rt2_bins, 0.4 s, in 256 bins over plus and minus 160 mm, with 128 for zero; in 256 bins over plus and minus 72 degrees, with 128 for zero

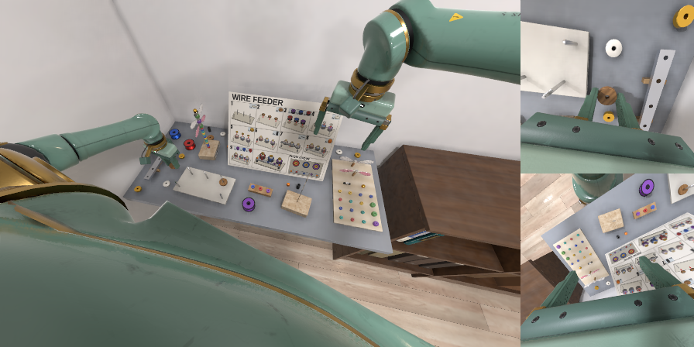R 475 -9 324, 0 0 -100, 0 100 0, 110. L 321 554 47, 0 0 -100, -8 100 0, 33. Base. Head 27 57. Camera 103 32 641, 48 24 -84, 45 -89 0

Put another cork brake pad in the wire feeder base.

0 128 128 128 128 128 128 0 141 94 155 128 129 126 202 128 128 128 128 128
